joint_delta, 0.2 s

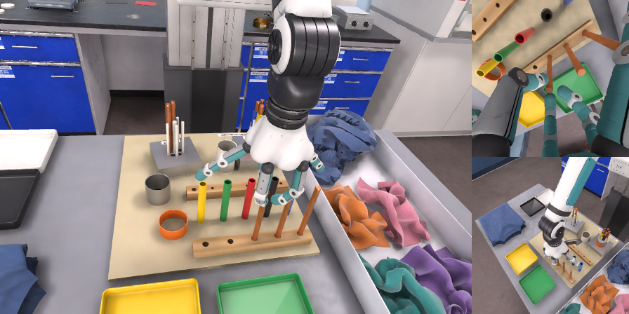R joints -1 52 88 0 39 1, 654 15 175, 0 0 -100, 100 0 0, 20, tips 0 -18 146, 113 -37 129, 11 15 147, -11 15 146, -112 -36 129. Torso joints 884. Camera 995 -156 548, -74 23 -63, 21 97 11

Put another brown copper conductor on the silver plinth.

R500499501500500500501t500500500i500500500m500500500r500500500l500500500
